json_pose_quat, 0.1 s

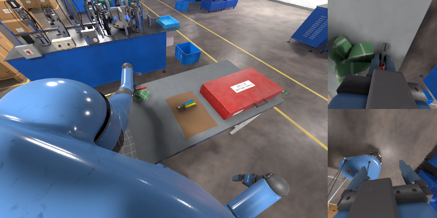R 342 -353 747, 0 0 -100, 0 -100 0, 94. L 544 637 813, 0 0 -100, 54 84 0, 21. Base. Head 32 55. Camera 91 38 1520, 49 30 -82, 53 -85 0
{"right": {"position": [0.342, -0.353, 0.747], "rotation": [0.000, 1.000, 0.000, 0.000], "gripper": 0.094}, "left": {"position": [0.544, 0.637, 0.813], "rotation": [0.003, -0.280, -0.960, 0.000], "gripper": 0.021}, "base": [0.000, 0.000, 0.000], "head": [0.560, 0.960]}

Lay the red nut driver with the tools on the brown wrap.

{"left": {"position": [0.544, 0.637, 0.812], "gripper": 0.014}}
